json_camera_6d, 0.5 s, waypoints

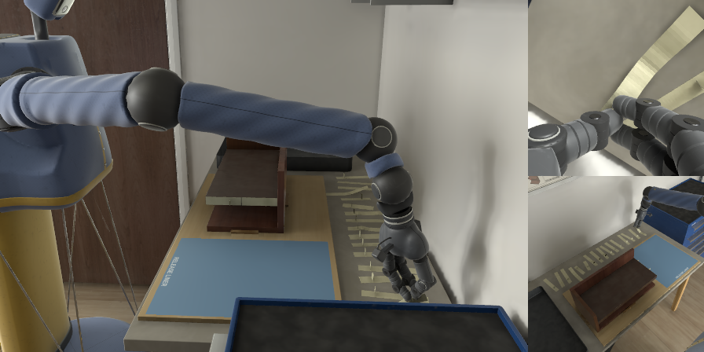R 324 247 1064, 28 87 40, -53 -20 82, 0, tips 0 -5 176, 15 6 177, -15 5 177. Base. Camera 649, 0 -94 -34
{"arm": {"position": [0.324, 0.247, 1.064], "rotation": [-0.799, 0.442, -0.407, -0.532, -0.204, 0.822], "gripper": 0.000, "thumb": [0.000, -0.005, 0.176], "index": [0.015, 0.006, 0.177], "middle": [-0.015, 0.005, 0.177]}, "base": [0.000, 0.000, 0.000]}

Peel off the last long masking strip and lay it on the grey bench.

{"arm": {"position": [0.343, 0.268, 1.070], "rotation": [-0.798, 0.443, -0.409, -0.531, -0.197, 0.824], "gripper": 0.000, "thumb": [0.000, -0.003, 0.175], "index": [0.015, 0.004, 0.176], "middle": [-0.015, 0.003, 0.176]}, "base": [0.000, 0.000, 0.000]}
